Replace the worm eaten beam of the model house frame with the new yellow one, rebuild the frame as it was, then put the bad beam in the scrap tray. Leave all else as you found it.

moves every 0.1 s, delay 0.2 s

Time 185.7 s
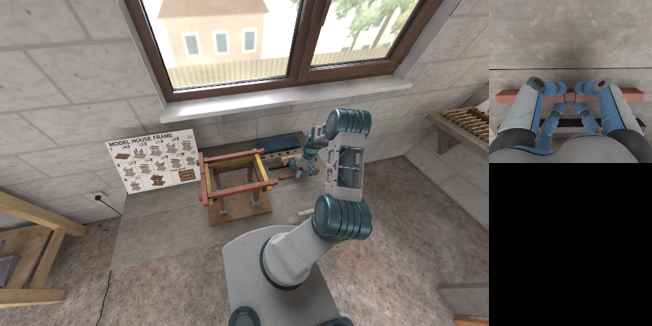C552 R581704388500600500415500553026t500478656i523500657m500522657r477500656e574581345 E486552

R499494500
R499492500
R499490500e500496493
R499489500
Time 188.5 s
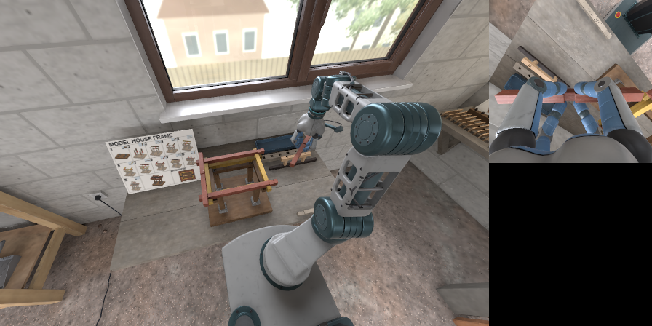C552 R562633377500600501404500473025t500478656i523500657m500522657r477500656e564552305 E486552

R468500486499480500500t500507497i487498494m502486493r510498495
R468500486500481500500i487498494m502486494r510498496
R468499487500482500500i487498494m502487494r510498496
R470498487500482501500i487498494m502487494r510498496
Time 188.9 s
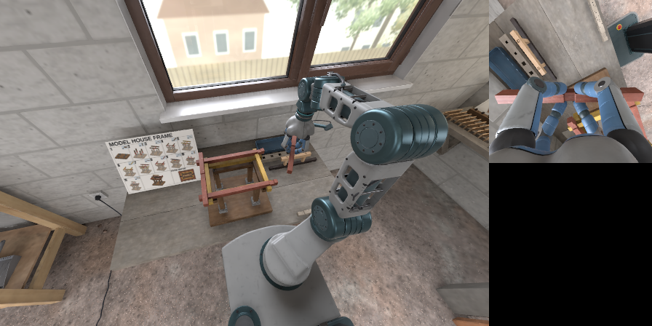C552 R548632371501600500416501446025t500478656i523500657m500522657r477500656e562551301 E486552

R474499487499483501500i487498494m502486494r510498496
R476500487499485500500i487498494m502486494r510498496
R477501488500486500500i487498494m502486494r510498496
R478502490500487501500i487498494m502486493r510498495
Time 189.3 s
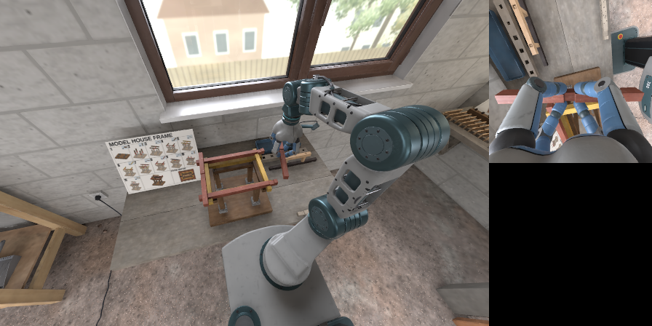C552 R536631365500600500432500427025t500478656i523500657m500522657r477500656e560550299 E486552

R481504492500490501500i487498494m502486493r510498495
R482505494500492500500i487498494m502486493r510498496
R484506495i487498494m502487494r509498496
R487507495i487498494m502487494r509498496
